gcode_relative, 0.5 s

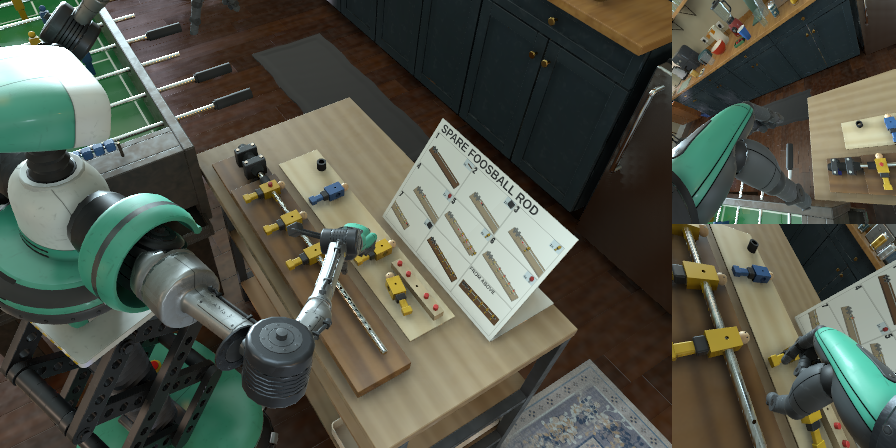R 414 -359 868, 0 0 -100, 95 30 0, 28, tips 15 17 125, 15 76 126, 7 44 74, -10 41 66, -21 39 60. L 509 64 1270, 0 0 -100, -100 0 0, 96, tips 15 12 123, 21 -106 124, 4 -106 125, -13 -107 122, -28 -104 102. Base. Camera -204 -790 1890, 51 39 -77, 60 -80 0

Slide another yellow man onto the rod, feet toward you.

T1 G91 G1 X20.2 Y-74.7 Z-5.1 A0.1 B0.2 C-36.6 S27.8
